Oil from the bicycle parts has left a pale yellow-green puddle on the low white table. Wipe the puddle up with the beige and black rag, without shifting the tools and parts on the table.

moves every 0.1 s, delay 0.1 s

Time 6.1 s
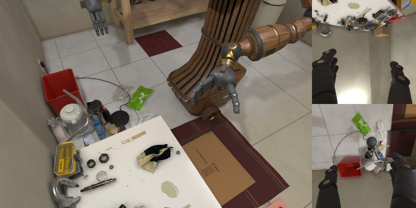C551 R423624487500600500546500411126t500425645i523574647m500574647r477574647e494595525 L550624351461527412589487457126t500576645i523426647m500426647r477426647e652581422

hold
R500502500 L500502500
R500508500e500508500 L500508500e500508500
R500516500e500517500 L500515500e500516499
R500522500e500521500 L500521500e500522501
R500524500e501521500 L500524500e498523503
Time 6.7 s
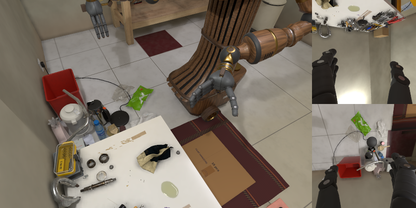C551 R423631487500600500546500411126t500425645i523574647m500574647r477574647e494601525 L550630351461527412589487457126t500576645i523426647m500426647r477426647e652587423

R501523500e501521501 L500523500e499522503
R501520500e500520500 L500520500e500520500
R500519500e500520500 L500520500e500520500
R500519500e500520500 L500519500e500520500
R500518500e500520500 L501519500e501519499
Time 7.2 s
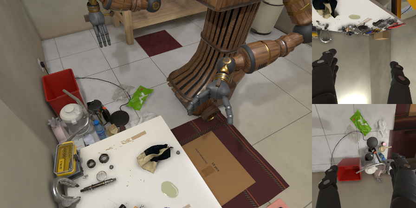C551 R423643487500600500546500411126t500425645i523574647m500574647r477574647e495613525 L550643351461527412589487457126t500576645i523426647m500426647r477426647e651599424

R500518500e499520500 L501518500e501519499
R500514500e498519499 L500514500e502517496
R500507500e498512499 L500507500e502510496
hold
hold
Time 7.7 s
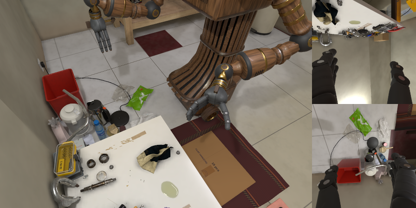C551 R423649487500600500546500411126t500425645i523574647m500574647r477574647e494620525 L550648351461527412589487457126t500576645i523426647m500426647r477426647e652606422

hold
hold
L497502500502498503500t500498500i500502500m500502500r500502500
L493504499506496508500t500490500i500510500m500510500r500510500
L486507497512492516500t500488500i500512500m500512500r500512500
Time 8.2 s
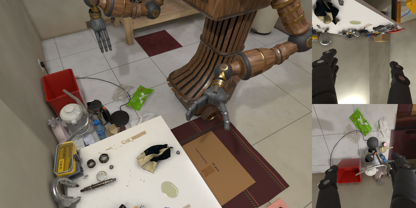C551 R423649487500600500546500411126t500425645i523574647m500574647r477574647e494620525 L549650351462528412591494459125t500573645i523430647m500430647r477430647e650608423

L480511495517487522500t500489500i500511500m500511500r500511500
L477513494520485525500t500492500i500511500m500511500r500511500
L477513495520485526500t500493500i500511500m500511500r500511500
L478512495520485526500t500494500i500511500m500511500r500511500
L478512494520486526500t500494500i500511500m500511500r500511500
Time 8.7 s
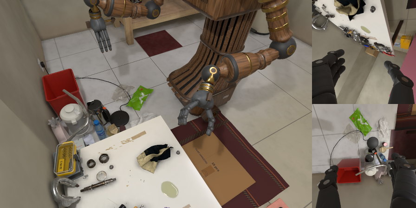C551 R423649487500600500546500411126t500425645i523574647m500574647r477574647e494620525 L536657348469545416585552497091t500558646i523449647m500449647r477449647e635619426

L478513494520486526500t500493499i500504500m500504500r500504500
L478513494520485526500t500492499i500504500m500504500r500504500
L478512495520485526500t500491500i500504500m500504500r500504500
L478512495520486526500t500499500i500501500m500501500r500501500
L478513494520486526500t500495500i500505500m500505500r500505500
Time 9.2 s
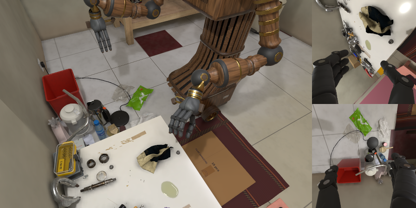C551 R423649487500600500546500411126t500425645i523574647m500574647r477574647e494620525 L524664345466557426549578538077t500550645i523455647m500455647r477455647e624624420

L478513494520486526500t500498500i500502500m500502500r500502500
L479513494520486526500t500495500
L479513494520485526500t500499500i500501500m500501500r500501500
L480513494520485526500t500489499i500506499m500506499r500506499
L482512495520486526500t500498500i500500499m500500499r500500499
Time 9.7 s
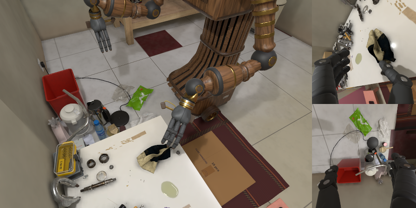C551 R423649487500600500546500411126t500425645i523574647m500574647r477574647e494620525 L512672342455564438494567574070t500546645i523458647m500458647r477458647e615625415

L485510495520486526500t500494500i500502500m500502500r500502500
L487511496519486525500t500502500i500497500m500497500r500497500
L485517494515489520500
L482523492510493514500m500498500r500498500
L485524492508494511500
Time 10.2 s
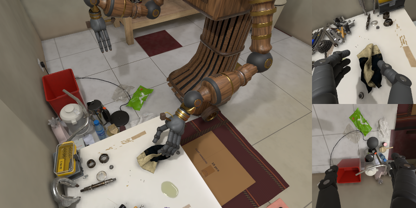C551 R423649487500600500546500411126t500425645i523574647m500574647r477574647e494620525 L503681339442560445454532583069t500544645i523458646m500458646r477458646e608626412

L490522493508494509500
L495513496505497506500
L499504499501499502500
hold
hold
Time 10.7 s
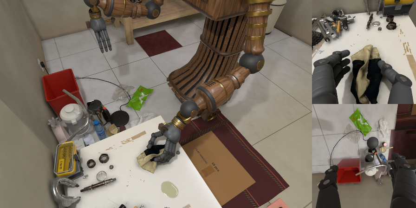C551 R423649487500600500546500411126t500425645i523574647m500574647r477574647e494620525 L500687337440559446447521582069t500544645i523458646m500458646r477458646e604627412

Lt500496500i500504500m500504500r500504500
L500502500i500502500m500502500r500502500
L500504500t500488499i500506500m500506500r500506500
L500505500t500497500i500502500m500502500r500502500
L500505501t500489499i500507500m500507500r500507500
